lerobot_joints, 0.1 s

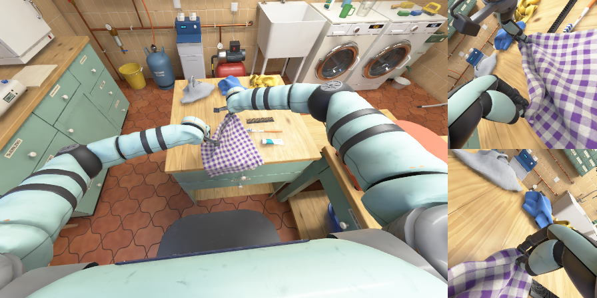R joints 82 29 -97 65 67 -59 100, 625 -100 881, 0 0 -100, 99 -13 0, 0, tips 9 41 101, 18 45 104, 2 47 106. L joints 58 32 -69 100 54 -87 95, 479 26 885, -3 0 -100, -98 21 3, 0, tips 12 -49 98, 17 -36 101, 3 -43 104. Torso joints 308. Base. Head -6 54. Camera 98 -7 1422, 53 -6 -85, -10 -100 1
{"right_j1.pos": 81.7, "right_j2.pos": 29.2, "right_j3.pos": -97.1, "right_j4.pos": 65.1, "right_j5.pos": 67.4, "right_j6.pos": -58.9, "right_j7.pos": 99.7, "right_grip.pos": 0, "right_thumb_x.pos": 9.4, "right_thumb_y.pos": 41.3, "right_thumb_z.pos": 101.1, "right_index_x.pos": 18.4, "right_index_y.pos": 44.9, "right_index_z.pos": 104.1, "right_middle_x.pos": 1.9, "right_middle_y.pos": 46.9, "right_middle_z.pos": 105.9, "left_j1.pos": 57.8, "left_j2.pos": 31.7, "left_j3.pos": -68.5, "left_j4.pos": 99.9, "left_j5.pos": 54.2, "left_j6.pos": -87.3, "left_j7.pos": 94.7, "left_grip.pos": 0, "left_thumb_x.pos": 12.2, "left_thumb_y.pos": -49.1, "left_thumb_z.pos": 97.8, "left_index_x.pos": 17.0, "left_index_y.pos": -36.3, "left_index_z.pos": 101.3, "left_middle_x.pos": 3.4, "left_middle_y.pos": -42.9, "left_middle_z.pos": 103.5, "t1.pos": 307.7, "forward.pos": 0.0, "left.pos": 0.0, "turn_left.pos": 0.0, "pan.pos": -5.7, "tilt.pos": 54.4}

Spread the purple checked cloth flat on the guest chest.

{"right_j1.pos": 83.2, "right_j2.pos": 31.0, "right_j3.pos": -96.3, "right_j4.pos": 67.8, "right_j5.pos": 70.2, "right_j6.pos": -61.1, "right_j7.pos": 99.2, "right_grip.pos": 0, "right_thumb_x.pos": 14.9, "right_thumb_y.pos": 56.7, "right_thumb_z.pos": 93.4, "right_index_x.pos": 16.2, "right_index_y.pos": 31.8, "right_index_z.pos": 98.2, "right_middle_x.pos": 3.8, "right_middle_y.pos": 37.7, "right_middle_z.pos": 100.7, "left_j1.pos": 58.3, "left_j2.pos": 35.1, "left_j3.pos": -67.0, "left_j4.pos": 102.1, "left_j5.pos": 57.4, "left_j6.pos": -88.6, "left_j7.pos": 94.2, "left_grip.pos": 0, "left_thumb_x.pos": 15.8, "left_thumb_y.pos": -59.4, "left_thumb_z.pos": 91.5, "left_index_x.pos": 16.3, "left_index_y.pos": -28.1, "left_index_z.pos": 96.9, "left_middle_x.pos": 4.3, "left_middle_y.pos": -36.5, "left_middle_z.pos": 100.1, "t1.pos": 307.7, "forward.pos": -0.2, "left.pos": 0.0, "turn_left.pos": 0.0, "pan.pos": -5.7, "tilt.pos": 54.3}
